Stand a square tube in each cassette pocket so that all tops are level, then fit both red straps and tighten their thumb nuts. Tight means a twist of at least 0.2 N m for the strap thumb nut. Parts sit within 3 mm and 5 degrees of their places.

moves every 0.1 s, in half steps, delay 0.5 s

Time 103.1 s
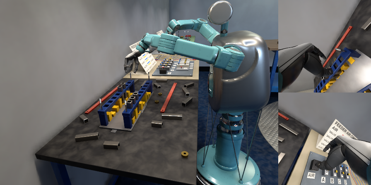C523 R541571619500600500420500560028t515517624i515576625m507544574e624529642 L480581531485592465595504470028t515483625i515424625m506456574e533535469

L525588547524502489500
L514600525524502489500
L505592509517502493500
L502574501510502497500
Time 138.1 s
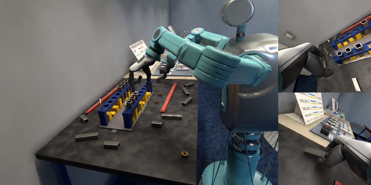C523 R541614586472595509531500595010t517529624i515563625m507545563e604543592 L496571429500600500600500506029t515483625i515424626m506456574e549536363

R483486505489500464500
R483488507488500462500
R483486505491496465500
R486472496498484475500
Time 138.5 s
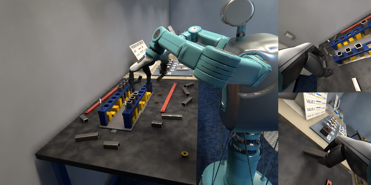C523 R539609586499600500531500595010t517529624i515563625m507545563e596539586 L496571429500600500600500506029t515483625i515424626m506456574e549536363

R490454488507472487500
R491446484511466496500
R490446482512462498500
R490450480510462499500
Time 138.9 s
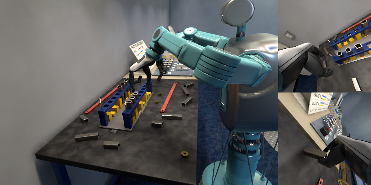C523 R536606587526596491531500595010t517529624i515563625m507545563e586541578 L496571429500600500600500506029t515483625i515424626m506456574e549536363

R491450480510462499500
R491450480510462499500
R491450480510462499500
R491450480510464499500
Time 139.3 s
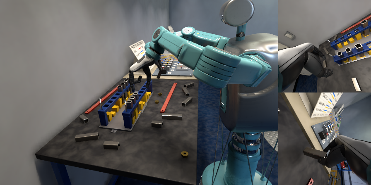C523 R534598585538592499515495599010t517529624i515563625m507545563e582538573 L496571429500600500600500506029t515483625i515424626m506456574e549536363

R491450480511464501500
R493450479511462501500
R493450479509462501500
R493452479509462503500t501530487
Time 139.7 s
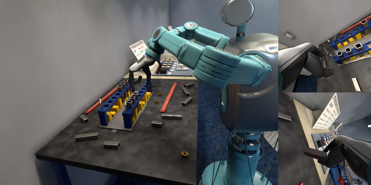C523 R532588582537591517487487598010t517529624i515563625m507545563e585530573 L496571429500600500600500506029t515483625i515424626m506456574e549536363

R493452479510462505500
R493452479510462505500
R493452479509464503500e533472504
R492462482508470504500e526478502
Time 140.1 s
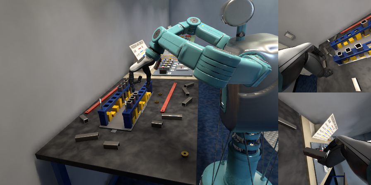C523 R530577578530589533461480590010t516529624i515563625m507545563e589523572 L496571429500600500600500506029t515483625i515424626m506456574e549536363

R493474483505478503500
hold
R499496498
hold
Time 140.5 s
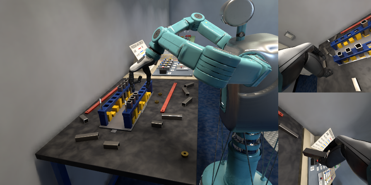C523 R528567574516587546439472574010t515529624i515563625m507545563e596518574 L496571429500600500600500506029t515483625i515424626m506456574e549536363

hold
B502502503
B506510510
B512523521
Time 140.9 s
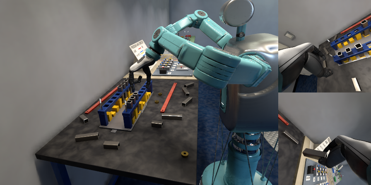C523 R527561571507585552428468562010t514529624i515563625m507545563e599514574 L496571429500600500600500506029t515483625i515424626m506456574e549536363

B517535532
R495498491 B521544541
B525551547
B527555550
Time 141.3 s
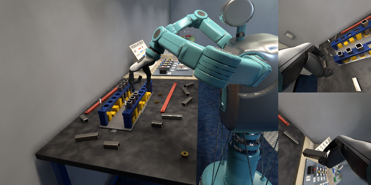C523 R526561571507585552428468562010t514529624i515563625m507545563e599514574 L496571429500600500600500506029t515483625i515424626m506456574e549536363

B527555551
R500498498500498502500 B525553550
B523549545
B520541538
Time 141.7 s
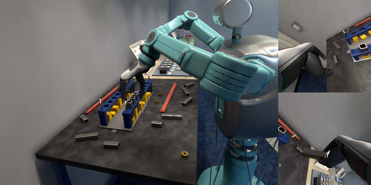C523 R503561544501585552422468554010t514529624i515563625m507545563e579514559 L488571399500600500599500517029t515483625i515424626m506456574e548536344

R502500502500500500500 B516531530
B510520520
B504509508
hold
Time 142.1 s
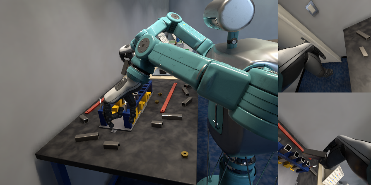C523 R474561502492585552414468540010t514529624i515563625m507545563e547514528 L482572356500600500595500532029t515483625i515424626m506456574e549536311

hold
hold
Rt505530488
hold
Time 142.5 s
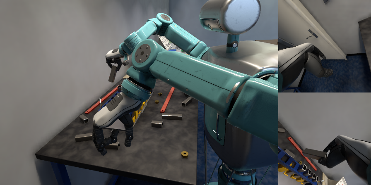C523 R462561478489585551411468533010t514529624i515563625m507545563e530514506 L481572333500600500592500539029t515483625i515424626m506456574e553536290

hold
R500516498
R500534494
R500554492500498500500
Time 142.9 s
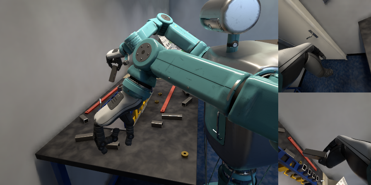C523 R463561479488585551411468534010t514529624i515563625m507545563e530514506 L481571334500600500592500539029t515483625i515424626m506456574e553536290

R500562492
R500560494
R500546494
R500534496
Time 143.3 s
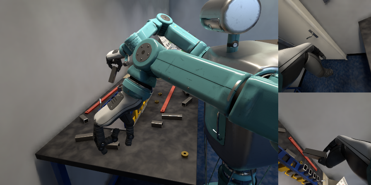C523 R463562479488585551411468534010t515529624i515563625m507545563e530515506 L481571334500600500592500539029t515483625i515424626m506456574e553536290

R500526498
R500516498
hold
hold
